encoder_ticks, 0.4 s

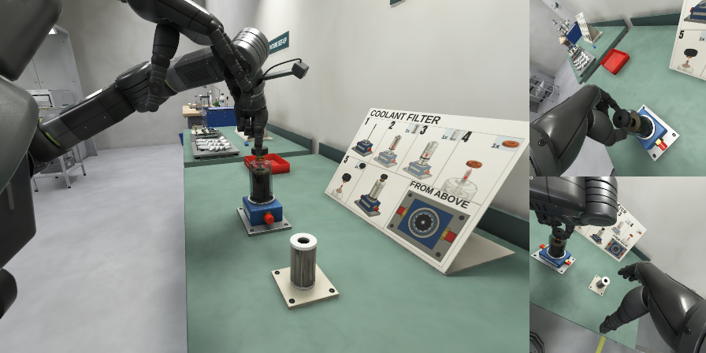R joints 123 32 -59 100 82 -115 62, 461 -137 1170, 0 0 -100, 100 0 0, 96, tips 15 -12 123, 21 106 124, 4 106 125, -13 107 122, -28 104 102. L joints 126 1 -102 52 84 -115 112, 606 91 1047, -1 0 -100, -29 -96 0, 22, tips 14 -21 124, 15 -72 126, 7 -45 63, -10 -43 56, -22 -42 51. Torso joints 182. Camera 440 -516 1183, 27 91 -32, 96 -29 -3
3449,2417,1381,3181,2982,735,2756,96,15,-12,123,21,106,124,4,106,125,-13,107,122,-28,104,102,3480,2065,884,2642,2999,734,3328,22,14,-21,124,15,-72,126,7,-45,63,-10,-43,56,-22,-42,51,182

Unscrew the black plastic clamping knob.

3449,2417,1381,3181,2982,735,2757,96,15,-12,123,21,106,124,4,106,125,-13,107,122,-28,104,102,3479,2065,885,2641,2999,734,3328,27,14,-18,124,15,-76,126,7,-45,63,-10,-43,56,-21,-41,52,182
